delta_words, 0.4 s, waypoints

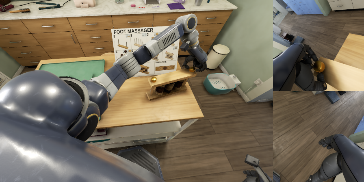R 408 557 -50, -19 98 -8, 91 21 35, 96, tips 15 -12 123, 21 106 124, 4 106 125, -13 107 122, -28 104 102. L 301 429 431, -1 100 0, -91 -1 41, 20, tips 17 -22 107, 17 -71 108, 6 -43 73, -10 -40 63, -22 -39 58. Base. Head 33 56. Camera 1446, 0 83 56, 100 0 0

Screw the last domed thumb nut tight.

R right 0 ccw 1 L left 2 down 1 near 1 ccw 45 close 1t501501500i500500500m500500501r500500503l500500501 B500500500 E496500
